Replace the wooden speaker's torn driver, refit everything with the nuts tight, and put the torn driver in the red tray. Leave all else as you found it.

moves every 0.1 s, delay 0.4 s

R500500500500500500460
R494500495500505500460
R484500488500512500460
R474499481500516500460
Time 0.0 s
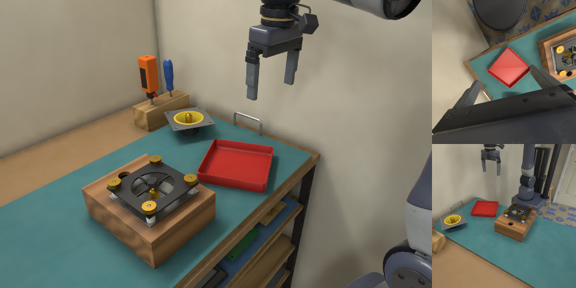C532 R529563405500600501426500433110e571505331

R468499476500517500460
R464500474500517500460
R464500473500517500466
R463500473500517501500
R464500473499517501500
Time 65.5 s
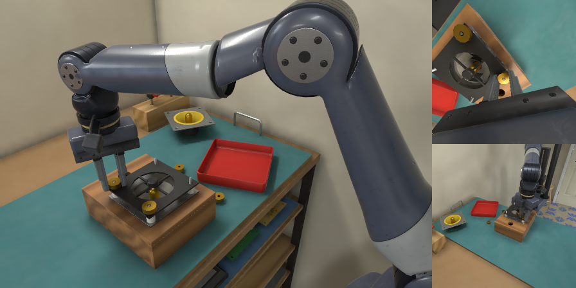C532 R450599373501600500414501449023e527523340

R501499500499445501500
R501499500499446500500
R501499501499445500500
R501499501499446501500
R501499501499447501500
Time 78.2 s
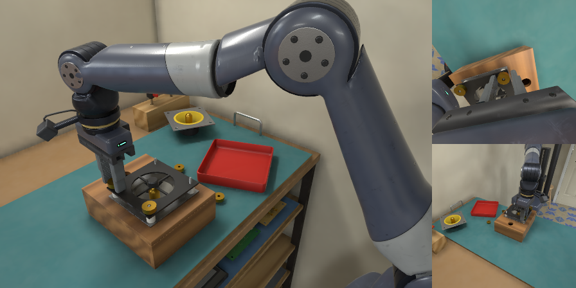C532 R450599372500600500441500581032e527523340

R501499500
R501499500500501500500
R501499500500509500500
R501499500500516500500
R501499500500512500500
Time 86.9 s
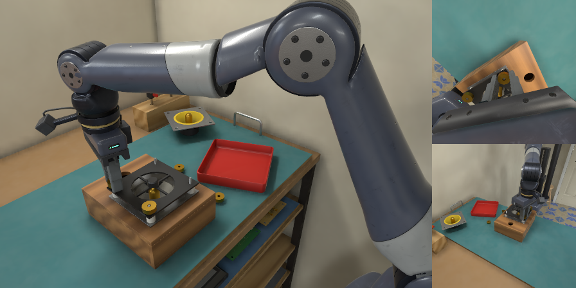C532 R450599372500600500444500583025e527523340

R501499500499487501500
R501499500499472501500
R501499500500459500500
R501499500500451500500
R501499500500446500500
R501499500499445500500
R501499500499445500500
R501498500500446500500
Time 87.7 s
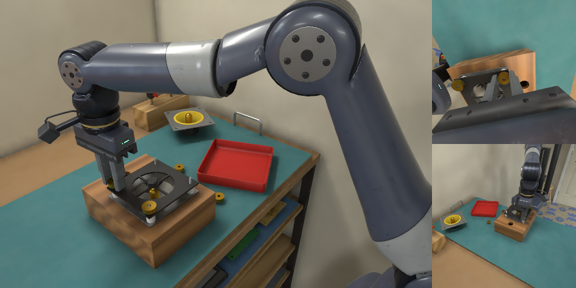C532 R450599372500600500409500541025e527522340

R501498500500446500500
R501498500500445500500
R501498500499446501500
R501498500499446500500
R501498500500445500500
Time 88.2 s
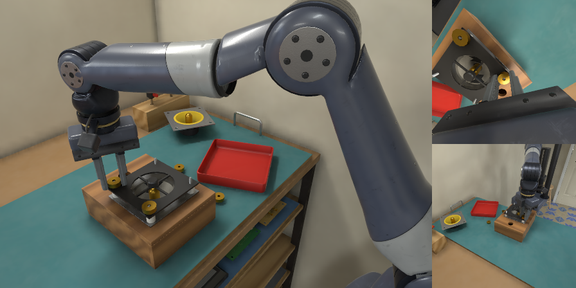C532 R451599372500600500418500443025e527523340

R501498500500445501500
R501498500499445501500
R501498500499446501500
R501498500499446500500
R501497500500445500500
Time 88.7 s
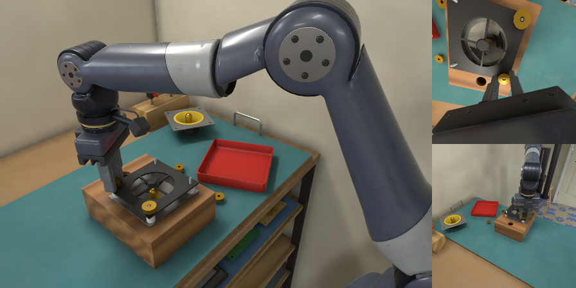C532 R451598372500600500505500400025e527523340

R501497500500446500500
R501497500499446501500
R501497500499445501500
R501497500500446500500
R501497500500446500500
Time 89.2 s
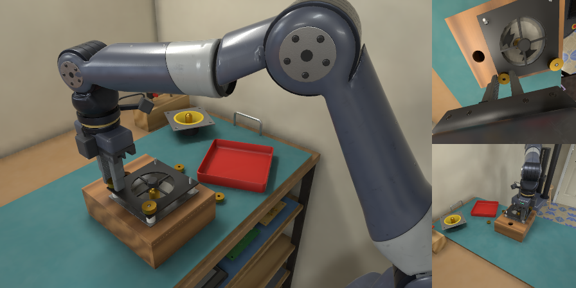C532 R451598372500600500588500452025e527523340

R501497500500448501500
R501497500500458500500
R502499499500472500500
R502500499500485500500
hold
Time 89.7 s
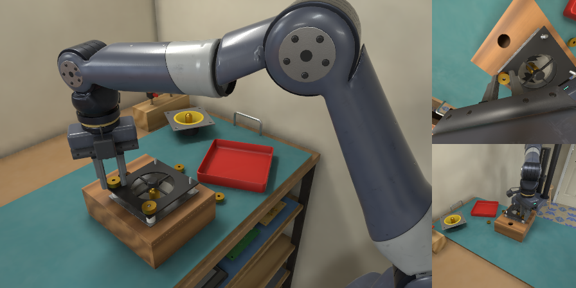C532 R450598372500600500587500549025e527522340

hold
R500485500499507500500
R497473497499513500500
R484477485500516500500
R471491474501516500500
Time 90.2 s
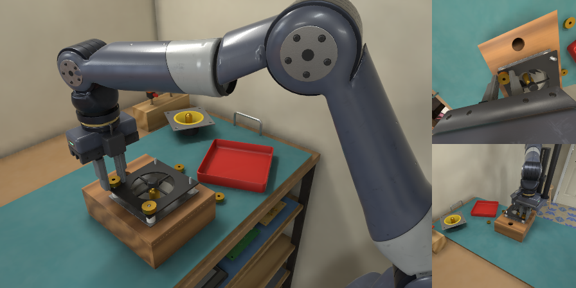C532 R450598372500600501571500570025e527522340

R467512471500516500500
R472529475500516500500
R481542483500515500500
R489547490500515501500
R495549495500516501500
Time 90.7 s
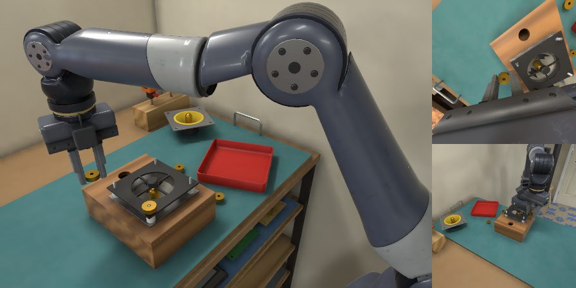C532 R440592363500600500588500548025e520527337

R499546498500516501500
R501534499500515500500
R501522500500514500500
R501511500500509501500
R502504500500503501515
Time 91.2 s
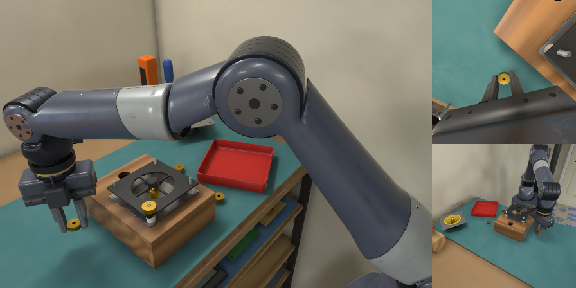C532 R433617358500600500598500520025e512535337

hold
hold
R501499500
hold
hold
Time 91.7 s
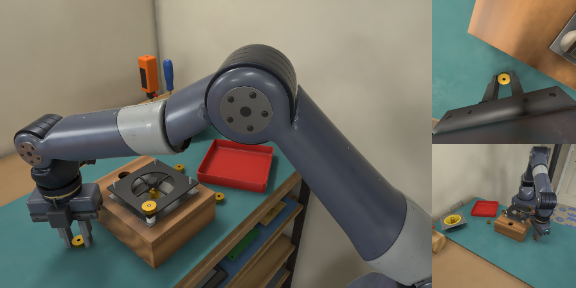C532 R433624358500600500600500507033e510536337

R501481500500508500500
R502463500500517500500
R505451500500519500500
R510448500500519499500
R519448499500519500500
R529454498500519500500
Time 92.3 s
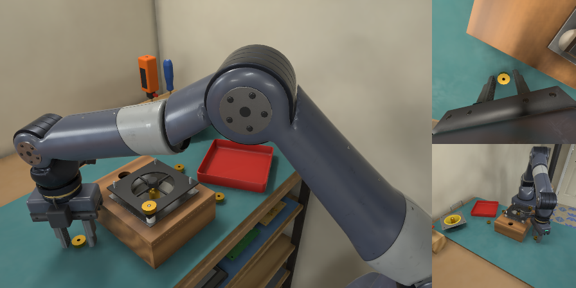C532 R433616358500600500600500494040e512534337

R541468498500519500500
R550482497500519500500
R555491497500520499500
R553497497500520499500
R542500498500519499500
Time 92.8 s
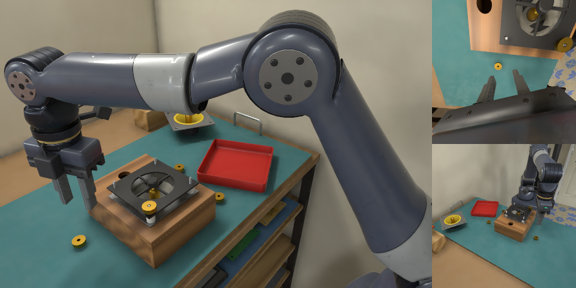C532 R443593357499600500593501463040e526521334

R528499498500519500500
R514499499500523500500
R506499500500528499500
R501500501500537499500
R500500501500545500500
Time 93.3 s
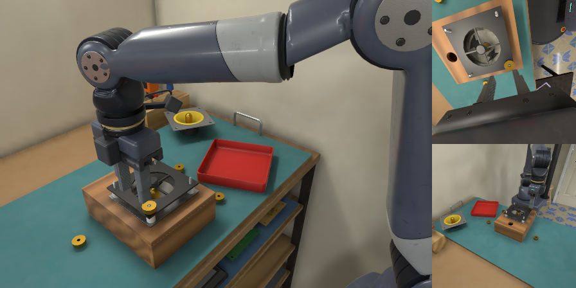C532 R469590356499600500570501429040e547510329

R501500500500549500500
R501499500500550500500
R501499500500550500500
R501499500500549500500
R501499500500549500500
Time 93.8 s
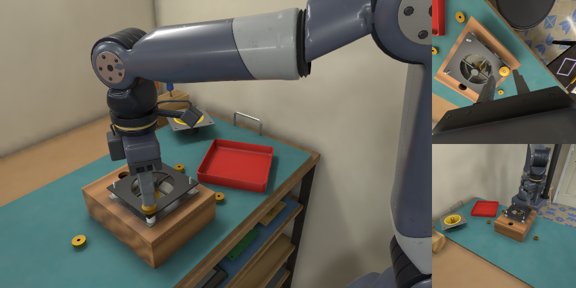C532 R470590356500600500515500401040e548510329

R501499500500548500500
R501500500500538500500
R501500500500525500500
R501500501500513500500
hold
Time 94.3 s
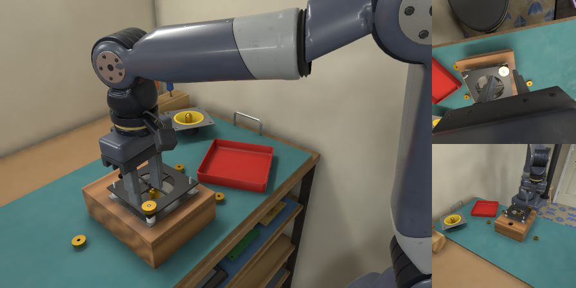C532 R470590355500600500429500429040e548510329

R501499500
hold
R501499500
hold
hold
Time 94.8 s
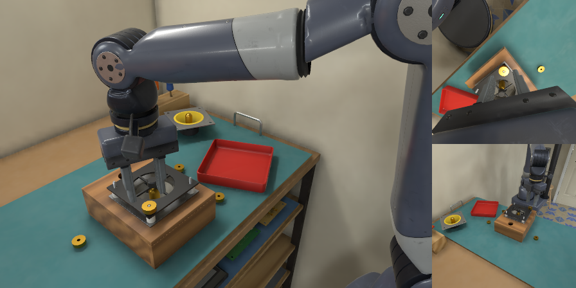C532 R470590355500600500411500455040e547510329

R502510500
R502521500
R501521500
R501514500
R501508500
hold
R501500501
R501500500500500500460
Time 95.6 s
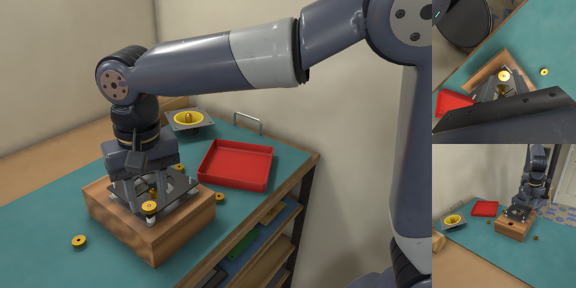C532 R470597355500600500411500455040e546511330

hold
R501499500
hold
hold
hold
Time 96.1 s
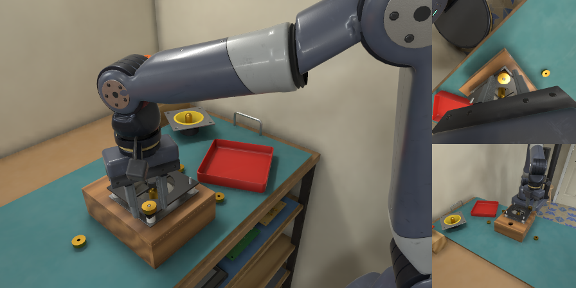C532 R470599355500600500411500455030e545511330

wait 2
R501499501500486501500
R501499501500471501500
R501499501500459501500
R501499501500450501500
R501499500499446500500
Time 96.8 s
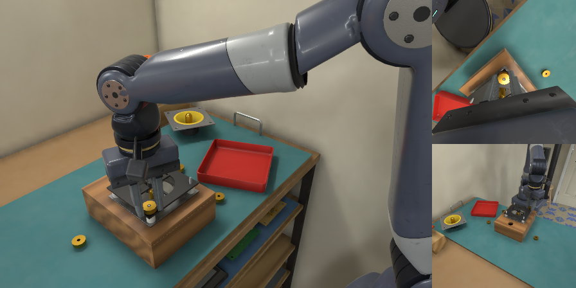C532 R470599355500600500414500448023e545511330

R501499500499444500500
R501499501499445501500
R501499501499444501500
R501499501499445500500
R501499501500444500500
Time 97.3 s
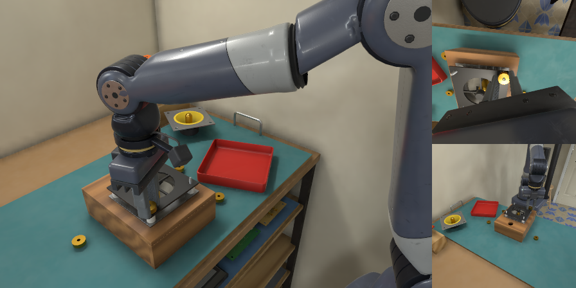C532 R470599355500600500488500401023e545511330

R501499501500445500500
R501499501499444500500
R501499501499445500500
R501499501499445500500
R501499501500445500500
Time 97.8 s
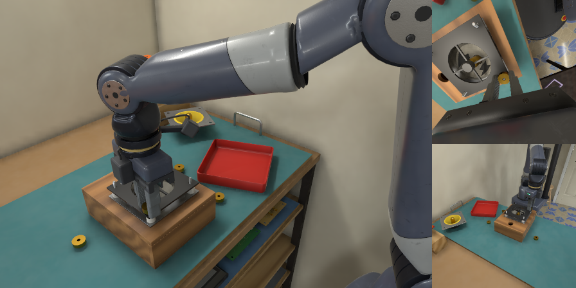C532 R470599355500600500580500439023e545511330

R501499501500444500500
R501499501500445501500
R501499501499446501500
R501499501499458500500
R501499501500472500515
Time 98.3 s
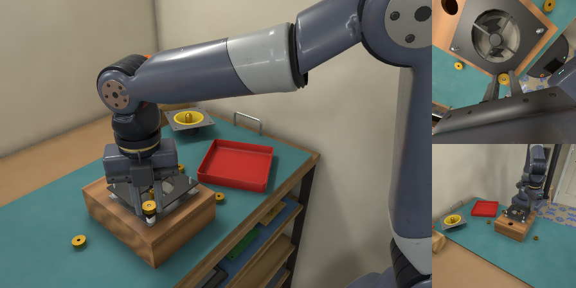C532 R470599355500600500593500537023e545511330

R501499501500486501509
hold
hold
R501499500500502500500
R501499500500512500500
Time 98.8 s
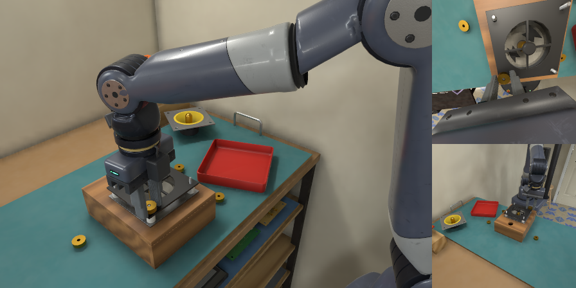C532 R470599356500600500550500587032e545511330

R501500500500525500500
R501500500500539500500
R501500500500548500500
R501499500500551500500
R501499500500552500500
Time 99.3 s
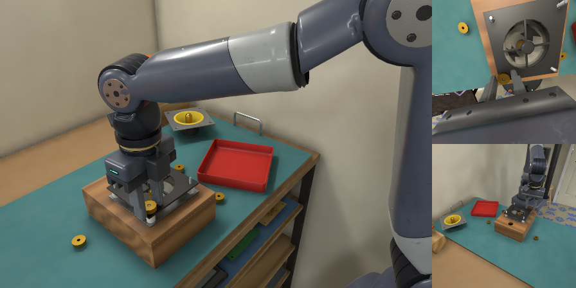C532 R470599356500600500565500576032e546511330

R501499500500553500500
R501499500500553499500
R501499500500553499500
R501500500500553500500
R501500500500552500500
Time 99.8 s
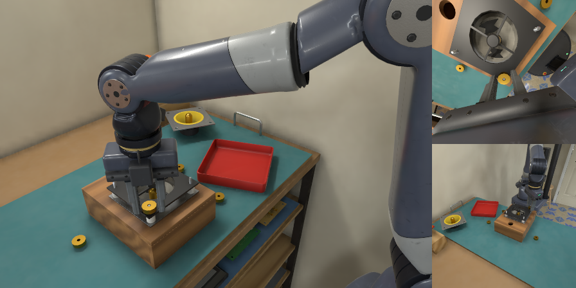C532 R470599355500600500600500493032e546511330

R501499501500552500500
R501499501500553500500
R501499500500552500500
R501500500500552500500
R501500500500552500500
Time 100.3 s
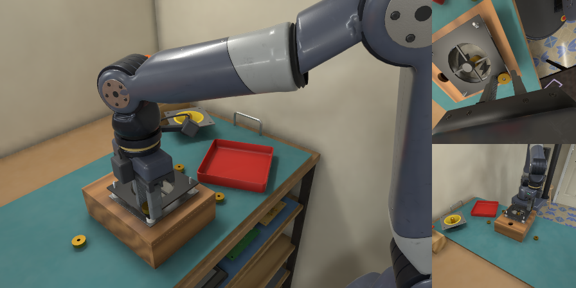C532 R470599356500600500549500413032e545511330

R501499500500553500500
R501499500500552500500
R501499500500552499500
R501500500500553499500
R501500500500552500500
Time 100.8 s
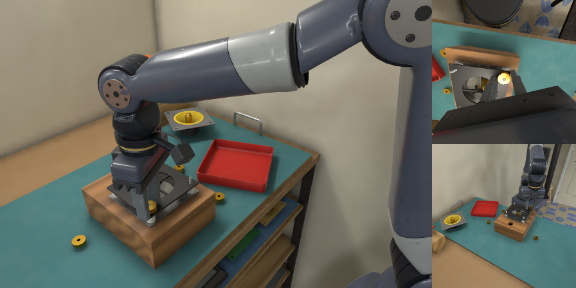C532 R470599355500600500454500411032e545511330

R502499500501553500500
R501499501501553500500
R501499500500552500500
R501499500500552500500
R501499500500553500500
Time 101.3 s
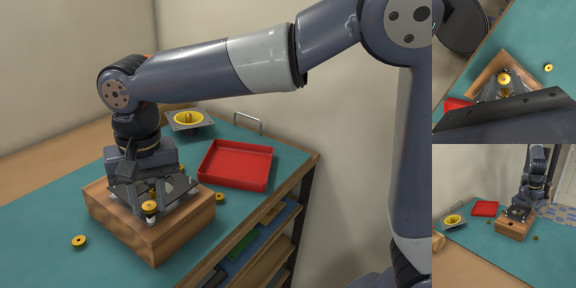C532 R470599355500600500400500498032e545511330

R501500500500552500500
R501500501500550500500
R501499501501539500500
R501499500501526500500
R501499500500514500500
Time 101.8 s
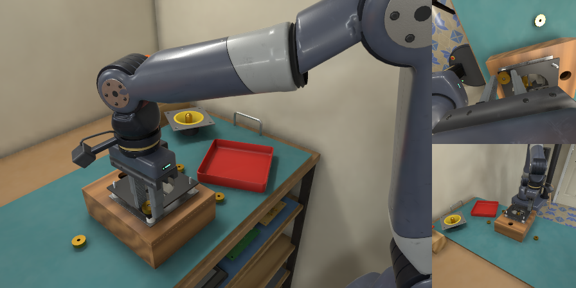C532 R470599355500600500436500576032e545511330

hold
R501500500
R501500500500500500468
hold
R501499500
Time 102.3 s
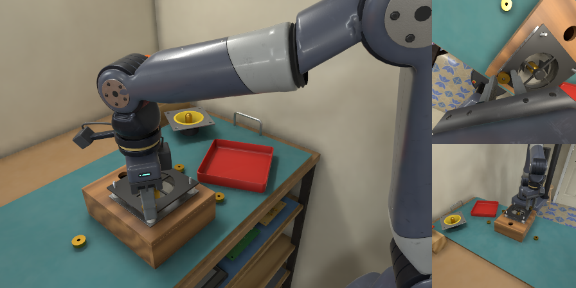C532 R470599356500600500474500597032e545511330

hold
hold
hold
R501499500500487501500
R501499500500473501500
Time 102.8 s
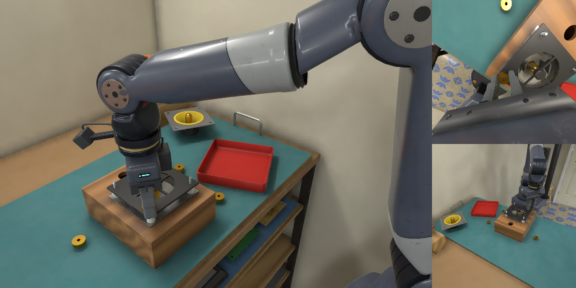C532 R470599355500600500474500597023e545511330

R501499500500461501500
R501499500500452501500
R501499500500449500500
R501499500500448500500
R501499500499448500500
R501499500499447500500
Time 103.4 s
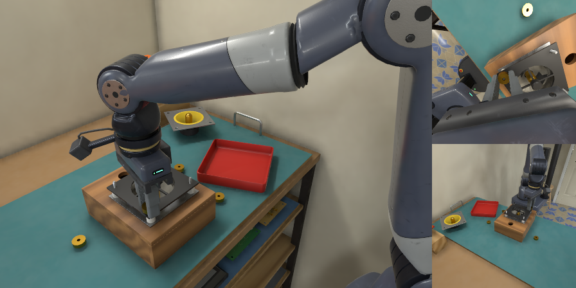C532 R470599355500600500428500569023e545511330

R501499500499447500500
R501499500499448500500
R501499500499448500500
R501499500499448500500
R501499500499447500500
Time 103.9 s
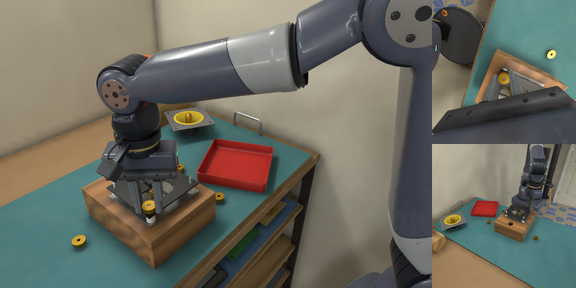C532 R470599355500600501402500478023e545511330

R501499500499447500500
R501499500499448500500
R501499500499447500500
R501499500499447500500
R501499500499447500500
